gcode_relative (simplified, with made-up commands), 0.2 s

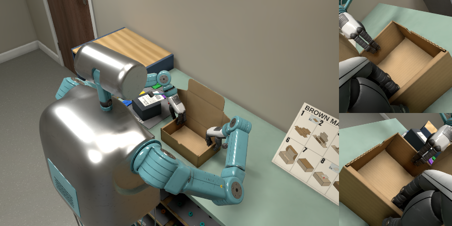R 478 -117 61, 0 0 -100, 0 100 0, 8, tips 15 35 124, 21 58 126, 5 58 125. L 478 112 61, 0 0 -100, 0 100 0, 8, tips 15 -34 124, 21 -57 125, 5 -57 126. Base. Camera -326 -693 1146, 51 54 -67, 73 -69 0

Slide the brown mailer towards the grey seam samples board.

T1 G91 G1 X0.0 Y0.0 Z0.0 A0.0 B0.0 C0.0 S11.0
T1 M100 (thumb) -0.2 -3.2 0.4
T1 M100 (index) 0.3 1.6 0.2
T1 M100 (middle) 0.0 2.3 0.2
T2 G91 G1 X0.0 Y0.0 Z0.0 A0.0 B0.0 C0.0 S11.5
T2 M100 (thumb) -0.1 3.5 0.5
T2 M100 (index) 0.5 -2.4 0.2
T2 M100 (middle) 0.0 -2.3 0.1
